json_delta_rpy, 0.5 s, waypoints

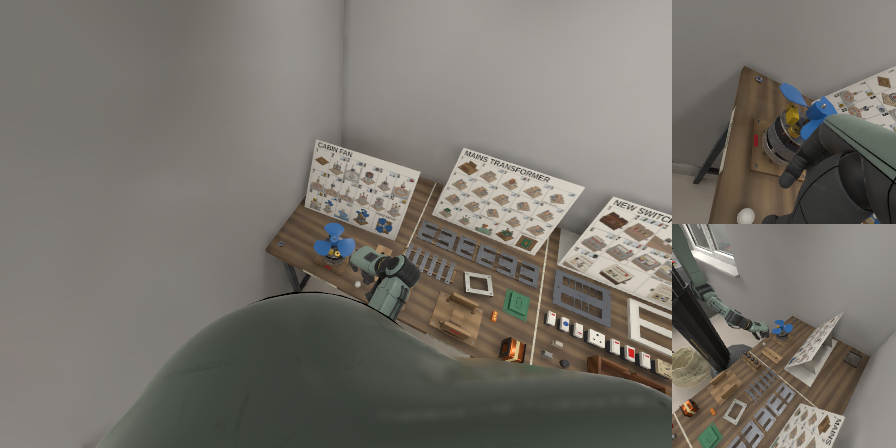R 426 -213 96, 0 -1 -100, 94 33 0, 20, tips 20 29 149, 20 84 150, 8 52 89, -14 49 80. Base. Head -17 57. Camera 96 -21 1001, 52 -16 -84, -30 -95 0

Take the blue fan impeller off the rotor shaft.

{"arm": {"position": {"x": 53.6, "y": 20.0, "z": 80.4}, "rotation": {"roll": 0.2, "pitch": 0.4, "yaw": -15.2}, "grip": 0.19, "thumb": {"thumb_x": 0.0, "thumb_y": -2.4, "thumb_z": 0.1}, "index": {"index_x": 0.0, "index_y": 1.0, "index_z": 0.0}, "middle": {"middle_x": -0.1, "middle_y": 0.1, "middle_z": 0.2}, "ring": {"ring_x": 0.0, "ring_y": 0.0, "ring_z": -0.8}}}
